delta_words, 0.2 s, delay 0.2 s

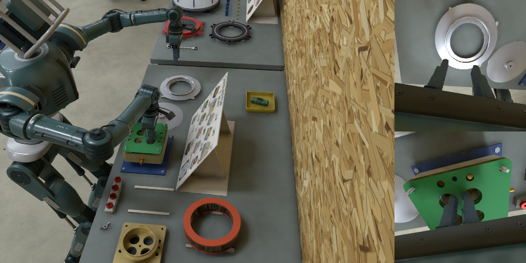R -193 1095 1142, -4 100 0, -11 0 -99, 13. L -111 1047 1624, -2 98 -17, -10 -18 -98, 43. Base. Camera 2019, -1 68 73, 100 1 0

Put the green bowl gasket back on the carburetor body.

R down 5 close 3 L right 0 B500500500
